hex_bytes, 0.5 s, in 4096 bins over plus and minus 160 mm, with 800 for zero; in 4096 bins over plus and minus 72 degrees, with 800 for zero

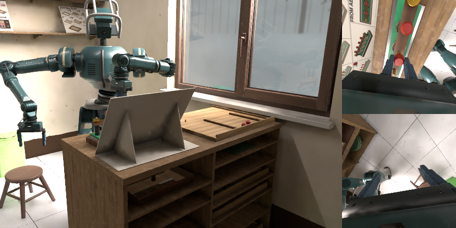R -749 561 1493, 0 100 0, -99 0 -14, 110. L -228 299 1334, 0 100 0, -69 1 72, 27. Base. Camera 1244, 0 25 97, 100 -2 0

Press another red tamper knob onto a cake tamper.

8008008008008008000007F57E8860800800800FF5800800800
